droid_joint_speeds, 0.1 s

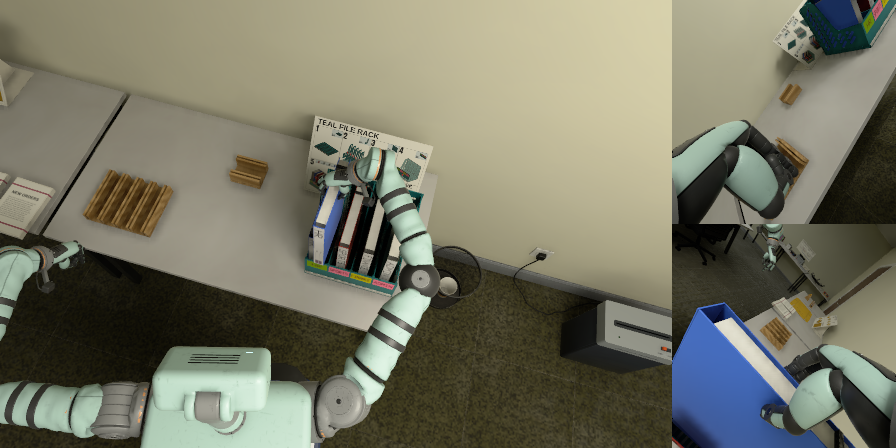R joints 101 60 -80 61 -71 89 100, 581 -204 448, 0 3 -100, 25 97 3, 26, tips 15 22 104, 18 61 105, 4 60 105. L joints -4 91 11 96 128 -70 -10, 421 486 313, 0 0 -100, -86 51 0, 0, tips 18 -37 67, 15 -40 105, 6 -37 62. Torso joints 301. Base. Camera -25 -162 1523, 43 -4 -90, 1 -100 5

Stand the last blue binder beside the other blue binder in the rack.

[-0.14, -0.35, -0.05, -0.66, 0.00, 0.12, -0.44, 0.85, 0.000, 0.000, 0.000, 0.000, 0.000, 0.000, 0.000, 0.000, 0.000, -0.01, 0.00, 0.01, 0.00, 0.00, 0.00, 0.00, 1.00, 0.000, 0.000, 0.000, 0.000, 0.000, 0.000, 0.000, 0.000, 0.000, 0.000, 0.000, 0.000, 0.00]
